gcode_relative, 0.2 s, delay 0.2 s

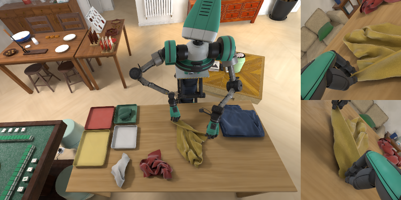R 390 -165 26, 5 1 -100, 97 22 5, 0, tips 14 38 125, 21 50 125, 4 50 126, -13 47 122, -28 49 109. L 554 42 62, 0 0 -100, -94 33 0, 0, tips 17 -38 125, 24 -50 126, 4 -51 126, -13 -47 122, -28 -48 110. Base. Camera 1011 -276 1108, -61 -8 -79, -1 100 -9

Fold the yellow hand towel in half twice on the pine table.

T1 G91 G1 X0.0 Y0.0 Z0.0 A0.0 B0.0 C0.0 S32.4
T1 M100 (thumb) -1.5 -25.0 2.8
T1 M100 (index) 0.0 21.0 0.8
T1 M100 (middle) -0.1 14.9 0.6
T1 M100 (ring) 0.1 15.1 -0.1
T1 M100 (little) 1.4 15.8 -0.9
